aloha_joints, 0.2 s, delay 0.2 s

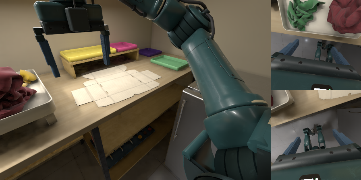R joints 121 31 -78 91 -61 115 -111, 396 -127 254, 0 0 -100, 0 -100 0, 110. L joints 133 30 -109 53 -62 115 -157, 510 278 293, 0 0 -100, 0 -100 0, 110. Torso joints 255. Base. Head -38 32. Camera 100 -55 355, 67 -52 -53, -61 -79 0
[2.325, 0.523, -1.899, 0.929, -1.085, 2.010, -2.733, 1.00, 2.109, 0.539, -1.369, 1.581, -1.057, 2.010, -1.934, 1.00, 0.255, 0.000, 0.000, 0.000, -0.662, 0.557]

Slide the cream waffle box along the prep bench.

[2.324, 0.522, -1.900, 0.929, -1.085, 2.010, -2.733, 1.00, 2.109, 0.539, -1.369, 1.581, -1.057, 2.010, -1.935, 1.00, 0.255, 0.011, -0.061, 0.009, -0.661, 0.557]
